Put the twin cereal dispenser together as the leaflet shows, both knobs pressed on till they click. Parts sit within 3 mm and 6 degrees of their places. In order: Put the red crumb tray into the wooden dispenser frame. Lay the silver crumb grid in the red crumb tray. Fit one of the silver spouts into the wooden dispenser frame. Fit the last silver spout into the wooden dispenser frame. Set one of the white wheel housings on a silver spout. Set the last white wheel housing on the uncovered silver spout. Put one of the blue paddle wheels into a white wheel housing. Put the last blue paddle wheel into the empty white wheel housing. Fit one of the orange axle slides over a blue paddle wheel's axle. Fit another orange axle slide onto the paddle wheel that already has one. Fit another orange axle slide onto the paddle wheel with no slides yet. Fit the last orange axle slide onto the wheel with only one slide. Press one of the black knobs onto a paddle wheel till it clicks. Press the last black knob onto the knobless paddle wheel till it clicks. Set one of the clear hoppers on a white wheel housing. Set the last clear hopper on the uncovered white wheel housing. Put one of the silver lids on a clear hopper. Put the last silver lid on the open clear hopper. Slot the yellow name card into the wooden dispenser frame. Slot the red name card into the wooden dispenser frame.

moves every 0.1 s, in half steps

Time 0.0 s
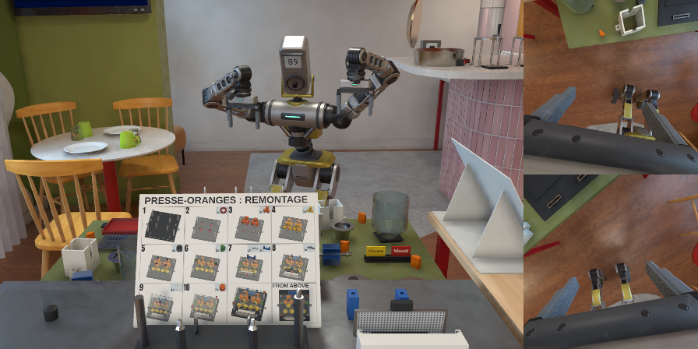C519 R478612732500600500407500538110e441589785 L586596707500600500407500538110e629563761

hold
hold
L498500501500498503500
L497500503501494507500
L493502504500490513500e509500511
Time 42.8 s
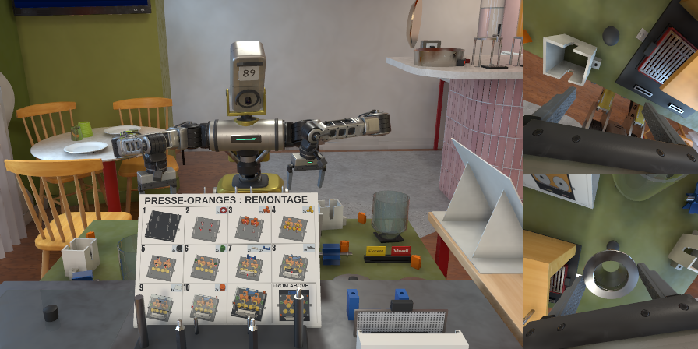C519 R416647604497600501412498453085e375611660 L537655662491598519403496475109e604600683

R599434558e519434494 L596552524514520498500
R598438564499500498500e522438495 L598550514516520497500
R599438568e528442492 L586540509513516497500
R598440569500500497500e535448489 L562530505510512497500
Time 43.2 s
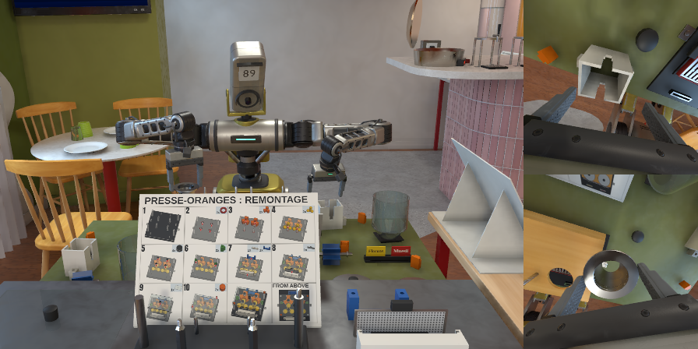C519 R436634618498600500412498453085e380598659 L555665666494595529401498487109e610612698

R597440568e543438492 L535516502
R595450566502500496500e547436494
R590490566
R579536559500500497500
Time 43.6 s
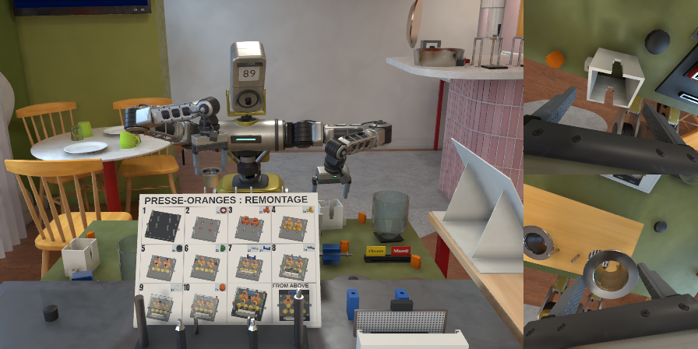C519 R456628632499600500412499453085e389587657 L558666666496595531401499489109e611613700

R548566538
R520572517
R505562506
R503544503
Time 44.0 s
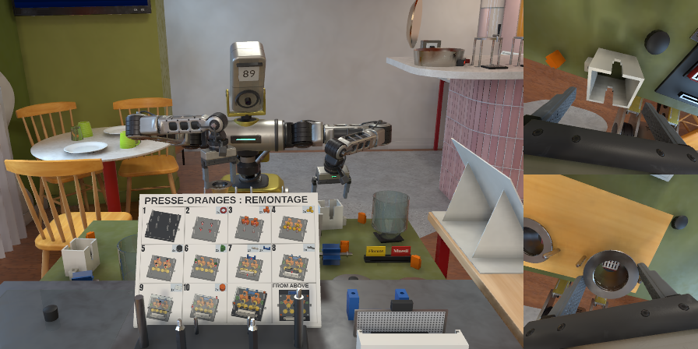C519 R460642636500600500412500453085e391592654 L558666666496595531401500489109e611613700

R501522502
hold
hold
R500500500
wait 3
R499500498
hold
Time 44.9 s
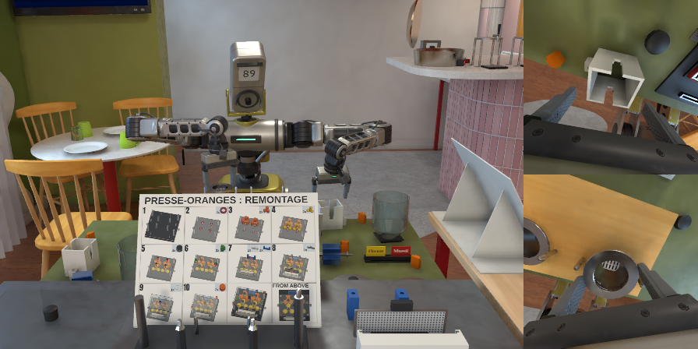C519 R460644635500600500412500453085e390593653 L558666666496595531401500489109e611613700

hold
hold
R498512501
R500526503499500498500
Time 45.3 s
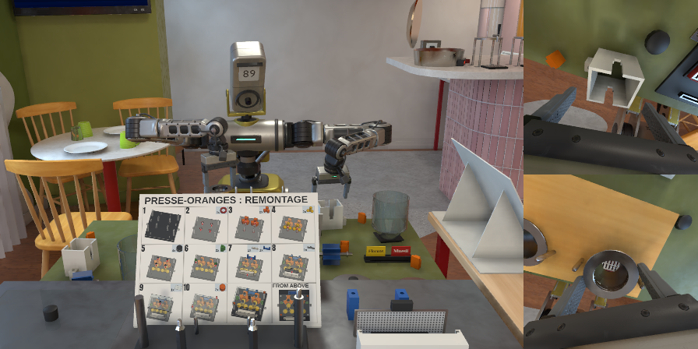C519 R460646636500600500412500453085e390594653 L558666666496595531401500489109e611613700

R500536503
R498534501e494510500
R498530501
R501520502
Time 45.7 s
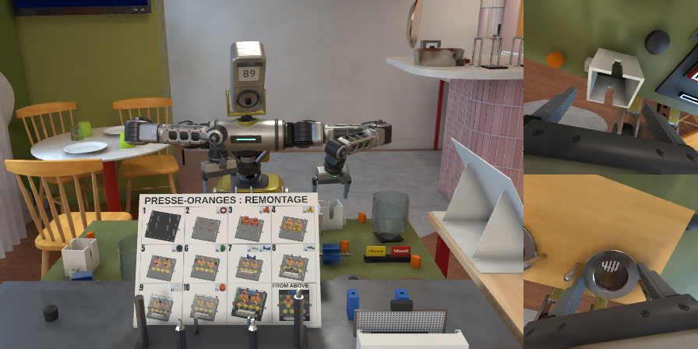C519 R460652636501600500412501453085e389597653 L558666666496595531401499489109e611613700

R498512501
hold
hold
R500502500500500500514
R500502500500500500511
